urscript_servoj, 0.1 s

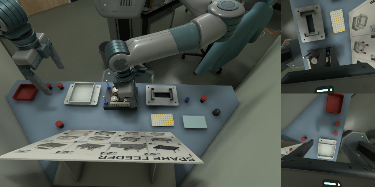R joints 106 45 -106 114 -81 81 -23, 553 -225 128, 0 1 -100, -100 1 0, 128. L joints 90 22 -97 96 -94 92 -16, 609 100 48, 0 16 -99, 100 0 0, 16. Torso joints 637. Base. Camera 921 121 578, -56 1 -83, -1 100 2
servoj([1.8550, 0.7819, -1.8540, 1.9844, -1.4215, 1.4101, -0.4008]) # right
rq_move(0) # right
servoj([1.5690, 0.3891, -1.6928, 1.6755, -1.6380, 1.5983, -0.2830]) # left
rq_move(223) # left
set_torso([0.637])
set_base([0.000, 0.000, 0.0000])

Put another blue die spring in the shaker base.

servoj([1.8547, 0.7816, -1.8540, 1.9833, -1.4212, 1.4103, -0.4014]) # right
servoj([1.5681, 0.3885, -1.6936, 1.6728, -1.6381, 1.5981, -0.2850]) # left
rq_move(199) # left
set_base([0.000, 0.000, 0.0002])
